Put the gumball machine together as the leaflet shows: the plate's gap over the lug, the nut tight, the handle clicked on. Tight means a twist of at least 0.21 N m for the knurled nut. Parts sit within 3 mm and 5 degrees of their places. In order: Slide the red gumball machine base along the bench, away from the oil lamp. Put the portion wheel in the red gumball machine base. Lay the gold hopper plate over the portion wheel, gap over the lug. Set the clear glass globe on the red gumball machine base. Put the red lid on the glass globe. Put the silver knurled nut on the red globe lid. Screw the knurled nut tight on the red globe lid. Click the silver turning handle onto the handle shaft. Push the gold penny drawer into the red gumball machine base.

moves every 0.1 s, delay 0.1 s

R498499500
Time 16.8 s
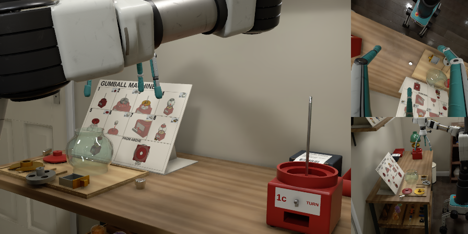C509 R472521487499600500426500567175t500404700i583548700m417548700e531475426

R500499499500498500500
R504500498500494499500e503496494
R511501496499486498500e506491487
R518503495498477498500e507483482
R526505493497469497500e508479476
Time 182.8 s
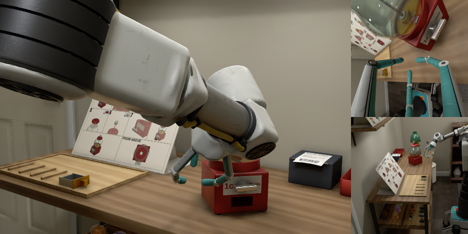C509 R506563462484574566499566425040t500474699i523513699m477513699e473494338

R454491535460506495500t500488500i511506500m489506500
R455492537459507494500t500484500i514508500m486508500
R456492540458507493500t500489500
R454492544463507493500
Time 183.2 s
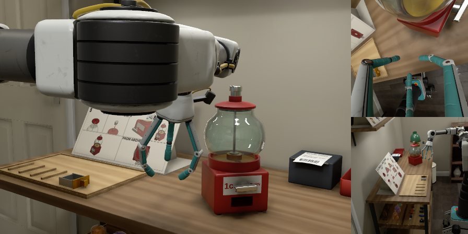C509 R494563469490593534497534406068t500459699i535520700m465520699e486500354

R449493546470505493500e536511620
R444496546480503495500
R442498544
R441500542
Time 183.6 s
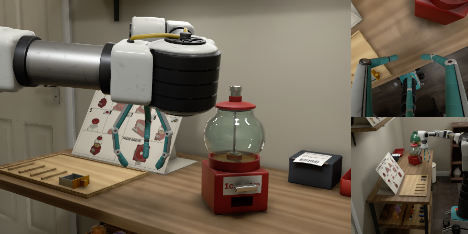C509 R479561482497600504493504400074t500456699i538522700m462522699e500505392

R442502540
R442503540
R441506540
R441509539
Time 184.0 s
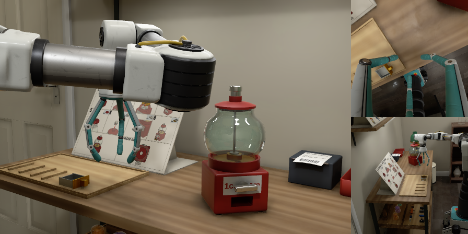C509 R461562496497600501492501400074t500456699i538522700m462522699e501507415

R443513535
R453515527
R466515517
R480512509
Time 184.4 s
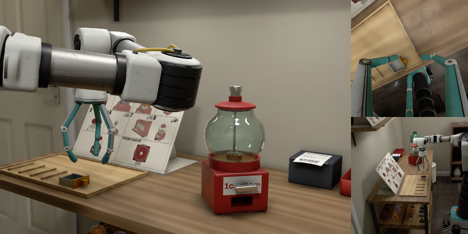C509 R444566507497600501492501400074t500456699i538522700m462522699e497510435

hold
R495502501
hold
hold
hold
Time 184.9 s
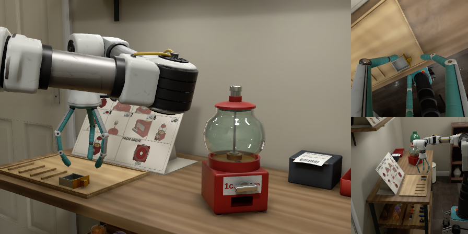C509 R441569508497600502492501400074t500456699i538522700m462522699e495512438

hold
hold
R499499500
R500500500
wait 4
R498504500
R497510500e500502498
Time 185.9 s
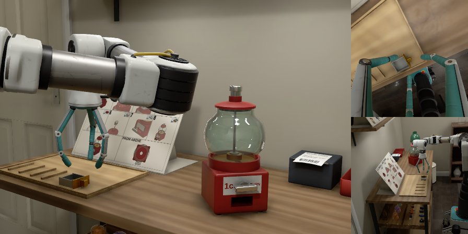C509 R441569508497600502493502400074t500456699i538522700m462522699e495512438

R497520501500501499500
R497528501
R497531501
R496527501
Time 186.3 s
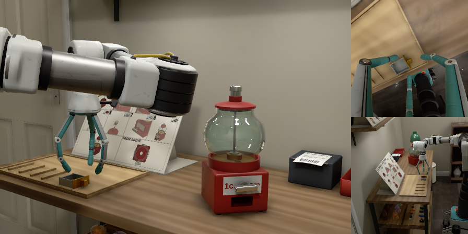C509 R441574509498600502492501400074t500456699i538522700m462522699e495514438

R497518500500500500500
R497509500
hold
hold
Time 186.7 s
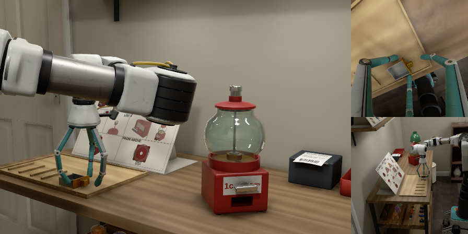C509 R440582509498600502492501400074t500456699i538522700m462522699e494518438

hold
R498501499t500503500i497499500m502499500
R497503499i496498500m504498500
Rt500507499i490495498m509495499
R497501500t500503500i497498500m503498500
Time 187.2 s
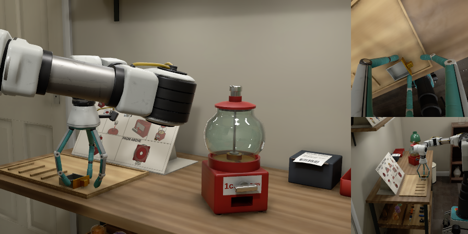C509 R440583509498600502492501400070t500458699i536521700m464521699e494518438

Rt500507501i495497501m505497501
Rt500511501i493496501m508495501
Rt500511500i490494500m510494500
Rt500499500i489494500m499500500
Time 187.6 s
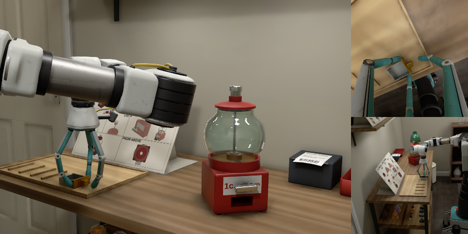C509 R439583509498600502492501400053t500467700i527516700m471518700e494518438

Rt500504499i498499499m505495498
Rt500508498i496497498m510491497
Rt500514497i492495496m516489496
Rm514488496
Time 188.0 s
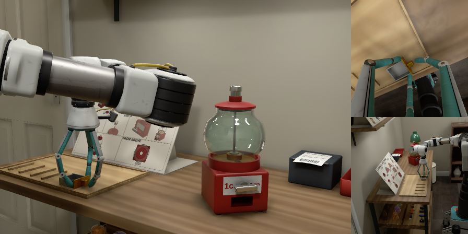C509 R439583509498600502492501400046t500468700i520511698m472519700e494518438

Rt500513497i493496498m514486496
Ri496498499m513484496
Rm512484496
R499498500
R499495500
R500490499m512483496
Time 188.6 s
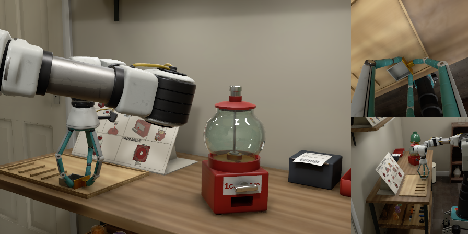C509 R439583509498600502492501400042t500469699i516509697m473520699e494518438

R500482500
R500476500
R499476501
R497481501i497499499m512483495
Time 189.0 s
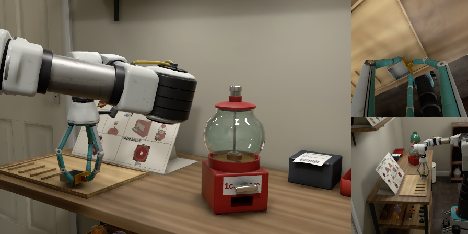C509 R440578509498600502492502400042t500469699i515509697m472519700e495515438

R497488500
hold
hold
hold
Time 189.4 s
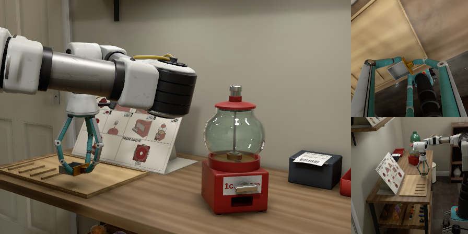C509 R440574509498600502492501400042t500469699i515509697m472518700e495514439

Ri498499500m512482496
hold
R501497498
R505493495501501501500
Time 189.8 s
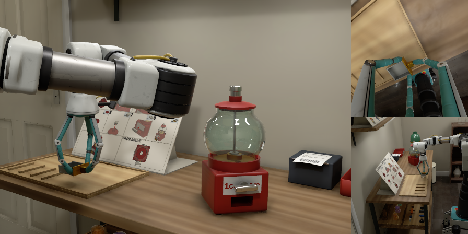C509 R440574509498600502492501400042t500468699i514510697m471518700e495514439

R516488486501503501500
R529483475502506501500
R541482464503509501500i500499499m514483495
R548485456503510501500
